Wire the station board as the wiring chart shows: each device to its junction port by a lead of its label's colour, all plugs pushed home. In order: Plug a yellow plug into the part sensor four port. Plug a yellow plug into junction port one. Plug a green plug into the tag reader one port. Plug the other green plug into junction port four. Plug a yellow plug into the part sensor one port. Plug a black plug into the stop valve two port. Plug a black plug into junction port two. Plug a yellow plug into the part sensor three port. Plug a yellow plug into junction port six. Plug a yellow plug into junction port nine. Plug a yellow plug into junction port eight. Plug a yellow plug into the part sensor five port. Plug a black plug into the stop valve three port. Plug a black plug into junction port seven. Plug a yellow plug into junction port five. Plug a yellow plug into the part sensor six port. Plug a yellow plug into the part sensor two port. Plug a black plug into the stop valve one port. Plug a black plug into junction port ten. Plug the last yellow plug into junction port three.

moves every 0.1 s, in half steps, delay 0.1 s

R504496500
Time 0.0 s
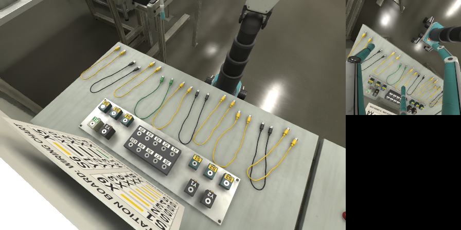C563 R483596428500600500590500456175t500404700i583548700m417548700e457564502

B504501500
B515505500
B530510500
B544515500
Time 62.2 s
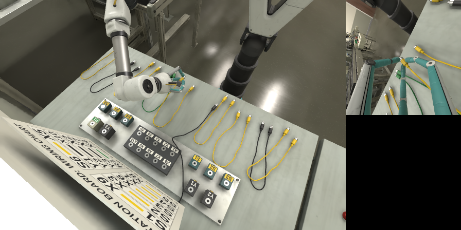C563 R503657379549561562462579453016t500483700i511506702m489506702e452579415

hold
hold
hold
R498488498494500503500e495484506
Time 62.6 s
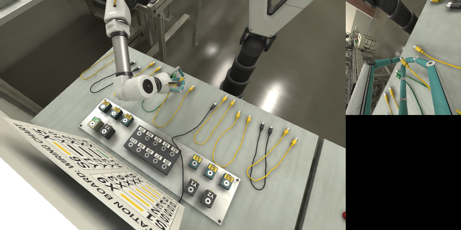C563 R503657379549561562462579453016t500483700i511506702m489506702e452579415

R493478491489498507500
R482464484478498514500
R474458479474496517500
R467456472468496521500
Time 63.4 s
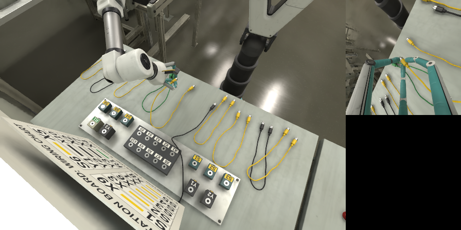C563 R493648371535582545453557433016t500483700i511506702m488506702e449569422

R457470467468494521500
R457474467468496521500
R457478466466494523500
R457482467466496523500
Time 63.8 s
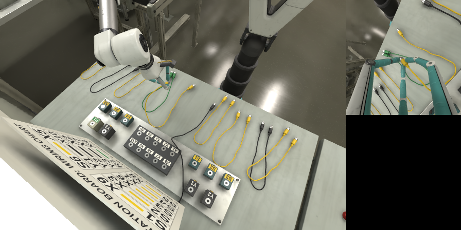C563 R484645364524593529449537422016t500483700i511506702m488506702e448565428

R457484467466496523500
R455488467468496521500
R453490467468496521500
R453492465468494521500e502492542
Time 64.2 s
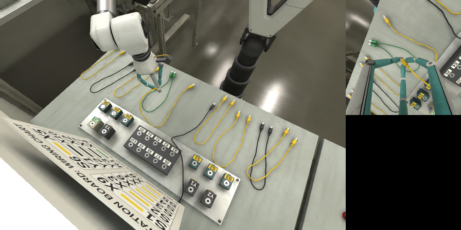C563 R476643357511599510448514416016t500483700i511506702m488506702e448563435

R455492465466494521500e502490544
R455496465466494523500
R455500467466496523500
R453502467466496523500
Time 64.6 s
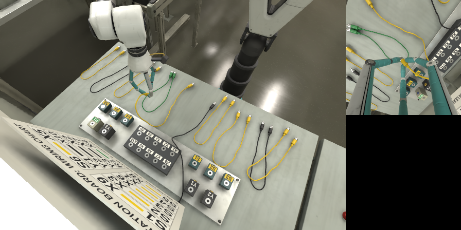C563 R466643349499600491450491414016t500483700i511506702m488506702e448561441

R453504467468496521500
R455510467468496521500
R455514465468496521500
R457518466466496521500
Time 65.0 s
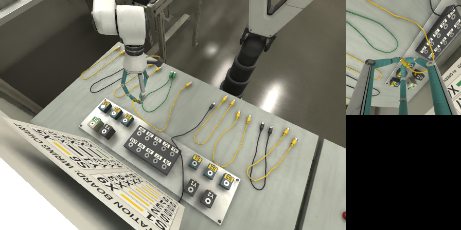C563 R457644342487595472455469416016t500483700i511506702m488506702e449562448

R457520466466494521500
R457524464468494521500
R458528462472496517500
R462530462481498512500
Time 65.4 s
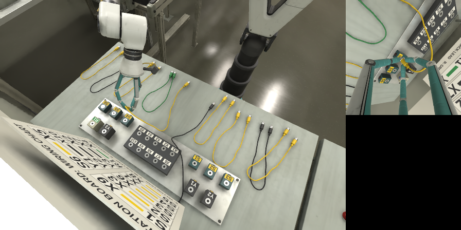C563 R449647335478586454462449423016t500483700i511506702m489506702e450564453

R469528467
R482518478
hold
hold
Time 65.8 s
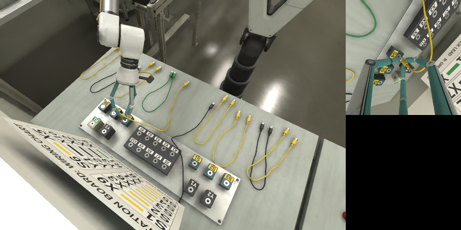C563 R443652329475582449464443426016t500483700i511506702m489506702e449566451

hold
hold
hold
hold
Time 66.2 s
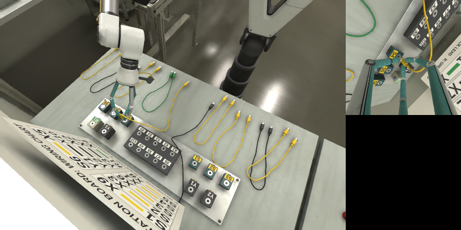C563 R443652329475582449464443426016t500483700i511506702m489506702e449566450

hold
hold
hold
hold
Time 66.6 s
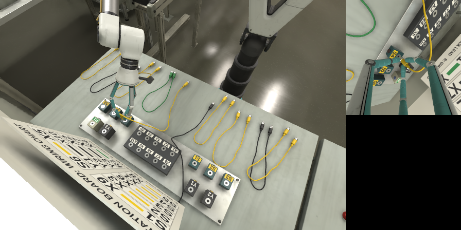C563 R443652329475582449464443426016t500483700i511506702m489506702e449566450

hold
hold
hold
hold
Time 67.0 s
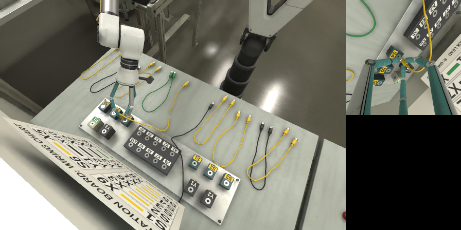C563 R443652329475582449464443426016t500483700i511506702m489506702e449566450

hold
hold
hold
hold
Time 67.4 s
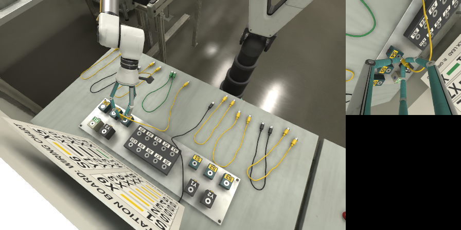C563 R443652329475582449464443426016t500483700i511506702m489506702e449566450

hold
hold
hold
hold
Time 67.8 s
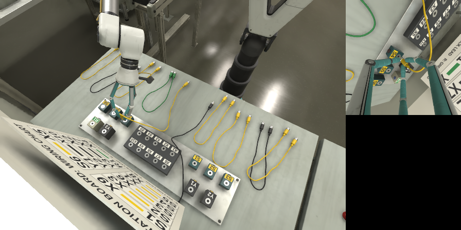C563 R443652329475582449464443426016t500483700i511506702m489506702e449566450

hold
hold
hold
hold
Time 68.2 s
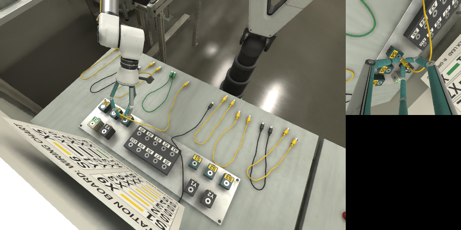C563 R443652329475582449464443426016t500483700i511506702m489506702e449566450

hold
hold
hold
hold
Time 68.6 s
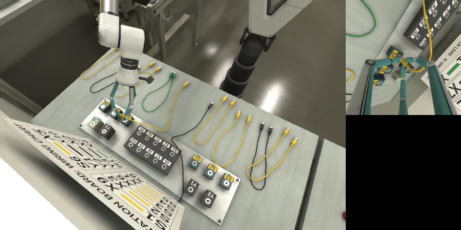C563 R443652329475582449464443426016t500483700i511506702m489506702e449566450

hold
hold
Rt500502500
hold
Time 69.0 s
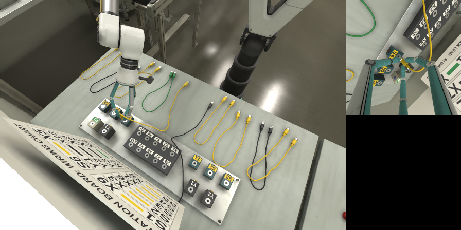C563 R443652329475582449464443426016t500483700i511506702m489506702e449566450

hold
hold
hold
hold
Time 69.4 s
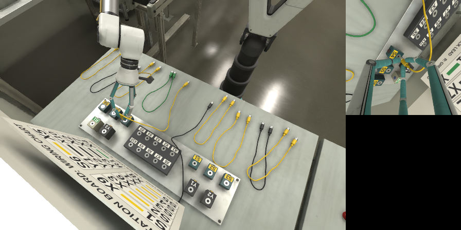C563 R443652329475582449464443426014t500485700i511506702m489506702e449566450

hold
hold
hold
hold
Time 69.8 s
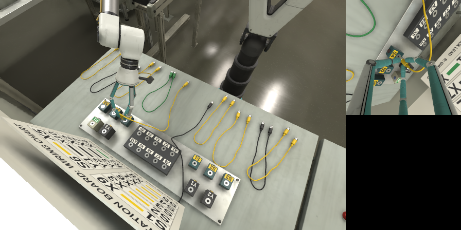C563 R443652329475582449464443426014t500485700i511506702m489506702e449566450

hold
R502498502498500502500
R500502504491502505500
R499504506489502505500
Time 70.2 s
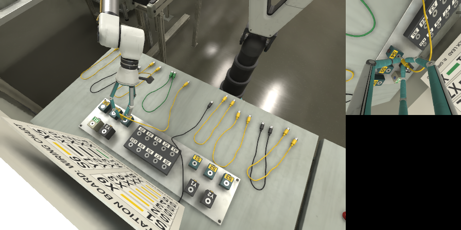C563 R443652329474582448465442426014t500485700i511506702m489506702e449566450

hold
R502502502
hold
R502502500
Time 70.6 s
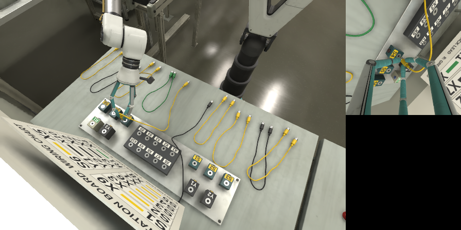C563 R442653329473579445465439429014t500485700i511506702m489506702e450566452

R502502500
hold
R504500500
R504500500
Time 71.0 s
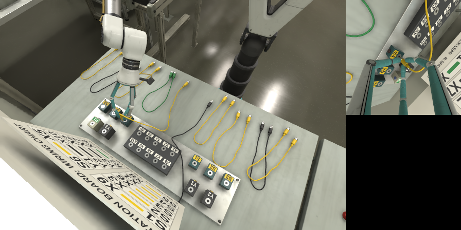C563 R442653329473579445465439429014t500485700i511506702m489506702e450566452

hold
hold
R502502500
hold
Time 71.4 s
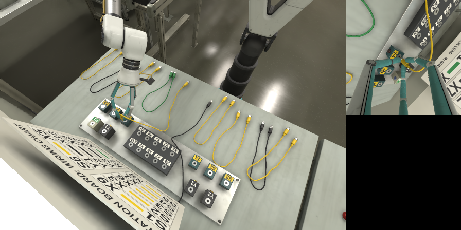C563 R442654329472579445465438429014t500485700i511506702m489506702e450566452

R504502502
R504496502
hold
R502496500
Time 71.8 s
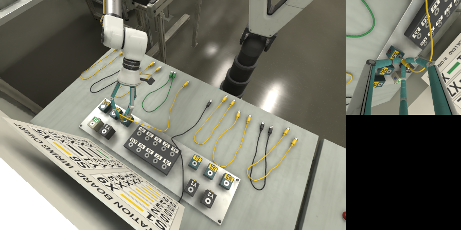C563 R442654329472579445465438429015t500485700i511507702m489507702e450566452

hold
hold
hold
hold
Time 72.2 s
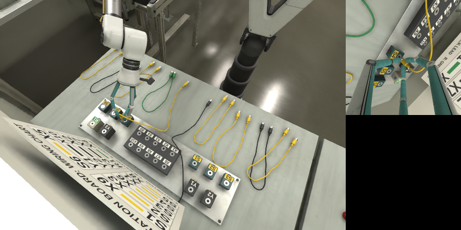C563 R442654329473579445465439429015t500485700i511507702m489507702e450566452

hold
hold
hold
hold
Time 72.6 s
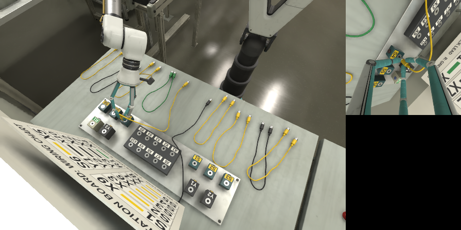C563 R442654329473579445465439429015t500485700i511506702m489507702e450566452

hold
hold
hold
hold
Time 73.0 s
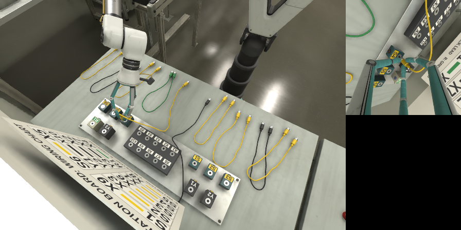C563 R442654329473579445465439429015t500485700i511506702m489507702e450566452

hold
hold
hold
hold
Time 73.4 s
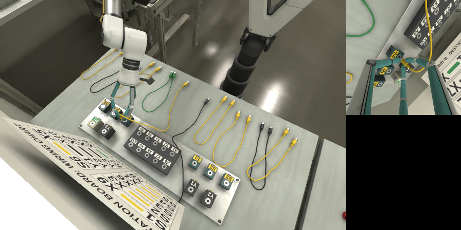C563 R442654329473579445465439429015t500485700i511506702m489507702e450566452

hold
hold
hold
hold
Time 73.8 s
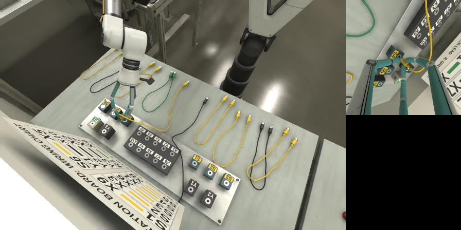C563 R442654329473579445465439429015t500485700i511506702m489507702e450566452

hold
hold
hold
hold
